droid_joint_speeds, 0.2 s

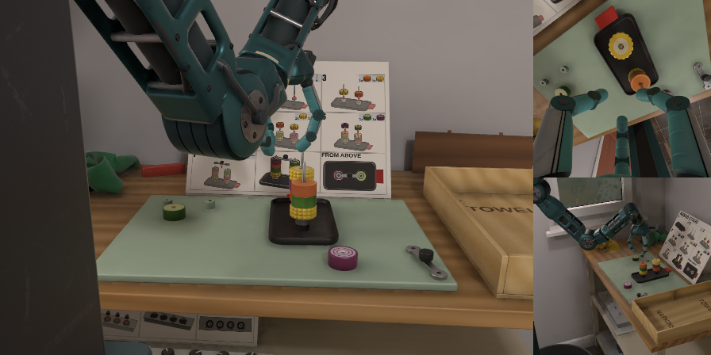R joints 27 35 96 34 -103 139, 538 -166 161, 0 0 -100, -87 -50 0, 48, tips 0 -33 152, 28 16 153, -28 16 152. Torso joints 714. Camera -232 -166 331, 96 3 -28, 3 -100 0

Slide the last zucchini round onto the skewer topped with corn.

[-0.28, -0.05, 0.02, -0.05, 0.05, 0.04, 0.67, 0.000, 0.000, 0.000, 0.000, 0.000, 0.000, 0.000, 0.000, 0.000, 0.000]
